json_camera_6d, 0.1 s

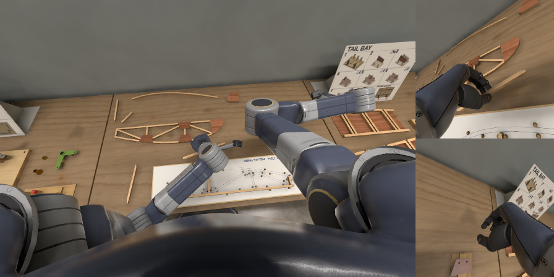R 476 -119 693, 0 45 89, 33 -84 43, 6, tips 15 32 124, 16 62 126, 6 44 75, -10 40 66, -21 39 60. L -11 51 690, 0 45 89, 38 83 -41, 4, tips 15 -38 125, 24 -56 125, 6 -57 125, -10 -43 56, -22 -42 51. Base. Head -6 63. Camera 716, 0 -45 -89
{"right": {"position": [0.476, -0.119, 0.693], "rotation": [-0.943, -0.296, 0.151, 0.332, -0.841, 0.427], "gripper": 0.006, "thumb": [0.015, 0.032, 0.124], "index": [0.016, 0.062, 0.126], "middle": [0.006, 0.044, 0.075], "ring": [-0.010, 0.040, 0.066], "little": [-0.021, 0.039, 0.060]}, "left": {"position": [-0.011, 0.051, 0.690], "rotation": [0.926, -0.338, 0.170, 0.378, 0.828, -0.414], "gripper": 0.004, "thumb": [0.015, -0.038, 0.125], "index": [0.024, -0.056, 0.125], "middle": [0.006, -0.057, 0.125], "ring": [-0.010, -0.043, 0.056], "little": [-0.022, -0.042, 0.051]}, "base": [0.000, 0.000, 0.000], "head": [-0.099, 1.099]}

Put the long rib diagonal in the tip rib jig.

{"right": {"position": [0.476, -0.119, 0.693], "rotation": [-0.943, -0.296, 0.151, 0.332, -0.841, 0.427], "gripper": 0.006, "thumb": [0.015, 0.032, 0.124], "index": [0.015, 0.062, 0.126], "middle": [0.006, 0.044, 0.075], "ring": [-0.010, 0.040, 0.065], "little": [-0.021, 0.039, 0.059]}, "left": {"position": [0.017, 0.079, 0.674], "rotation": [0.912, -0.365, 0.187, 0.410, 0.814, -0.411], "gripper": 0.000, "thumb": [0.016, -0.047, 0.122], "index": [0.023, -0.053, 0.124], "middle": [0.006, -0.054, 0.124], "ring": [-0.010, -0.043, 0.056], "little": [-0.021, -0.041, 0.052]}, "base": [0.000, 0.000, 0.000], "head": [-0.099, 1.099]}
